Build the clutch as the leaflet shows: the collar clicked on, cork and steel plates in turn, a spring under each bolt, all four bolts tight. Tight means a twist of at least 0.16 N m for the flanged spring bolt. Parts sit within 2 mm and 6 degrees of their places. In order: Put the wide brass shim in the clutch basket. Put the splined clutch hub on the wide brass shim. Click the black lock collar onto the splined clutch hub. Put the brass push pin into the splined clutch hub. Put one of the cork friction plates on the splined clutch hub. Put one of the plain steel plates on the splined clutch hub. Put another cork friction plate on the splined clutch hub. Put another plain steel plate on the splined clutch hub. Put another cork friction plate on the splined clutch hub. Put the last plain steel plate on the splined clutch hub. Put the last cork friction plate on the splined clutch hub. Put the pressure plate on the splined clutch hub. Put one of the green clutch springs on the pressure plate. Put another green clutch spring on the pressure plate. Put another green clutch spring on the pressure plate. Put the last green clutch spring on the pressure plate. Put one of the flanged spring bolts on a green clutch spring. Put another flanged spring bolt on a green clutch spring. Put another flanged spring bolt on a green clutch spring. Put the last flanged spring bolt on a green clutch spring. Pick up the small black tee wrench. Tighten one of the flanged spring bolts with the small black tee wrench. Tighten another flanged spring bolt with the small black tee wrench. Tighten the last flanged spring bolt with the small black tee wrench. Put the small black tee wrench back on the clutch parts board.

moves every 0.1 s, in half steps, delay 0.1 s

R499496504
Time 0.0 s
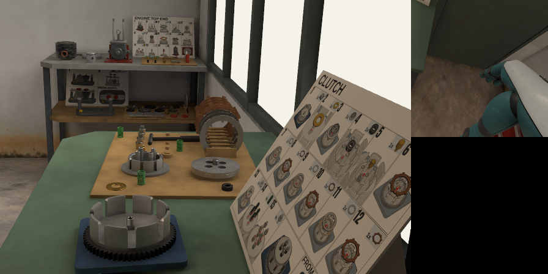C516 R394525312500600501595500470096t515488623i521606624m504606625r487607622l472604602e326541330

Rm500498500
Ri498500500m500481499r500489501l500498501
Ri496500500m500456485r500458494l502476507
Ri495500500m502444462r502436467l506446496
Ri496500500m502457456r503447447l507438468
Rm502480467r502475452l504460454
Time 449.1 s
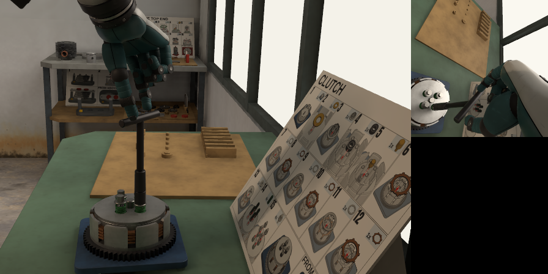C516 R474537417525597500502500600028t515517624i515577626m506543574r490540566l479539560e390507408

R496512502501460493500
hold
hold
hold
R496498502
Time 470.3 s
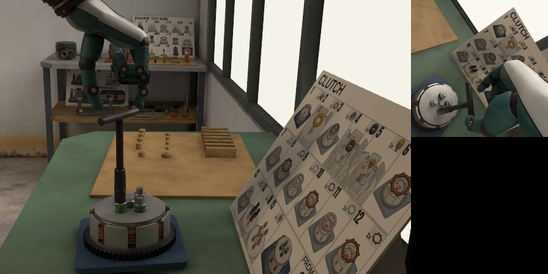C516 R467533416508599490577500564028t515517624i515576625m506543574r490540566l479539560e376518405

R496500499494386485500
R494514498497390485500
R495530496500394484500
R497528500501450493500
R499512504501534506500
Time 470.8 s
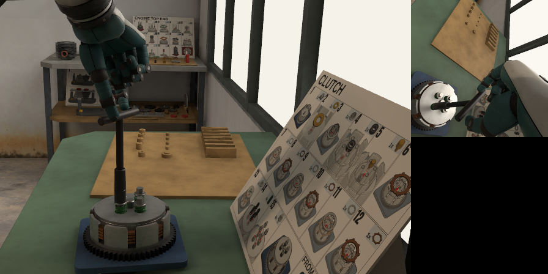C516 R467538416526596502492500600028t515517624i515576625m506543574r490540566l479539560e384509403

R498500506502592514500
R498496506505610517500
R501496506509614515500t501500500
R505496504512616514500
R504496501514618511500
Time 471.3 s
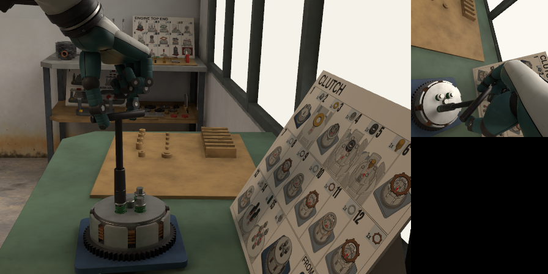C516 R467539416510599492567500574028t514517624i515576625m506543574r490540566l479539560e374519406

R503496500517622508500
R500496500518624504500
R497496500517626501500
R496496499517626498500
R496498499518626494500
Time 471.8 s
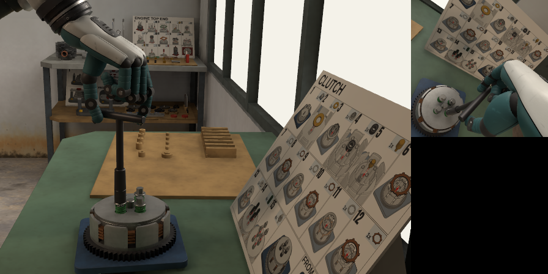C516 R467539416501600504597500475028t515517624i515576625m506543574r490540566l479539560e372527425

R496498502514624488500
R495498503511624486500i500501500
R493496505507624485500
R493498505505624484500
R495496506501606486500
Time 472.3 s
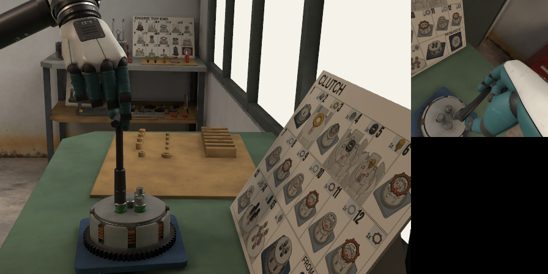C516 R467539416521598505522501402028t515517624i515577625m506543574r490540566l479539560e379523444

R498490503497528498500
R498484499497444510500i500499500
R498482496496394518500
R500478497493380518500
R502480501490376515500
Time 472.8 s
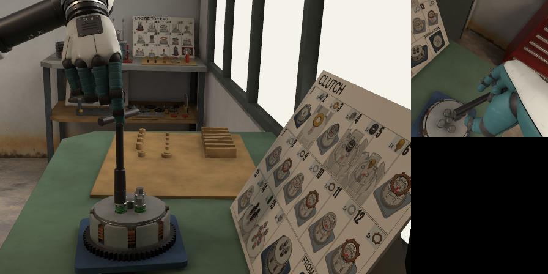C516 R467537416516598507539500408028t515517624i515577625m506543574r490540566l479539560e377525439

R505480504487374513500
R503484505483376509500
R501486506481376505500
R498492506480374502500
R495494506481376498500
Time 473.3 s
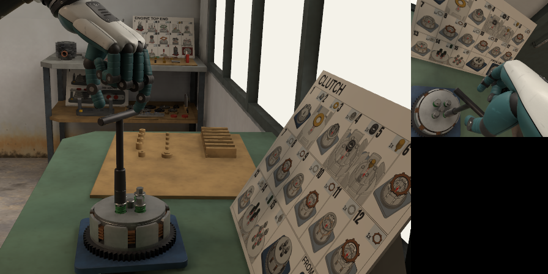C516 R468534416500600499600500494028t515517624i515576625m506543574r490540566l479539560e374524417

R495494506485378493500
R495494503486378492500
R496496502489382488500
R494498501491386485500
R493506499495390483500
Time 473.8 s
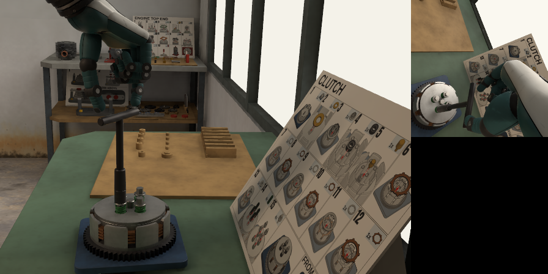C516 R467534416514599491554501584028t515517624i515576625m506543574r490540566l479539560e378514402

R494522498498392483500
R496532499501404486500
R497522500502440491500
hold
R496496502500496500500
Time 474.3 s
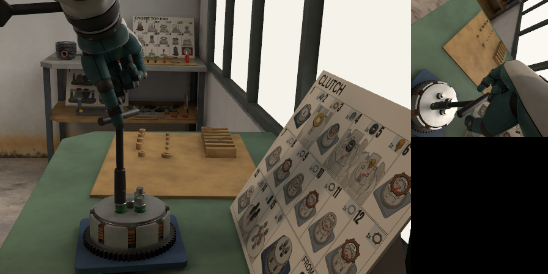C516 R467539416527596506482499598028t515517624i515576625m506543574r490540566l479539560e386508404

hold
hold
R499498502499516502500
R500498503498540506500
R499498504498556509500
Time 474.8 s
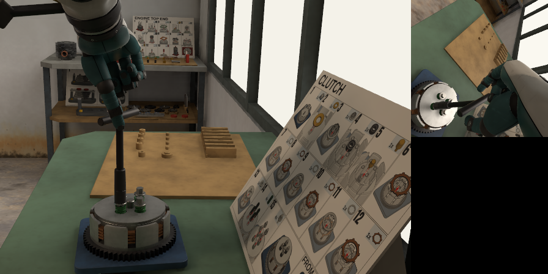C516 R467539416527596504489499599028t515517624i515576625m506543574r490540566l479539560e384510403

R496496505500562510500
R499496504501576511500
R502496504506594512500
R502496504508610512500
R500496503511616512500
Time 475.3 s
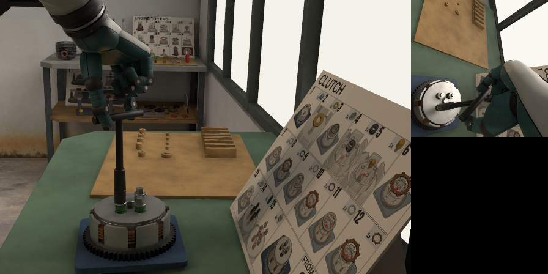C516 R467539416514599491554500584028t515517624i515576625m506543574r490540566l479539560e375518404

R500496503515620510500
R502496501518620507500
R500498500518622504500
R498496499518624499500
R496498499518626497500
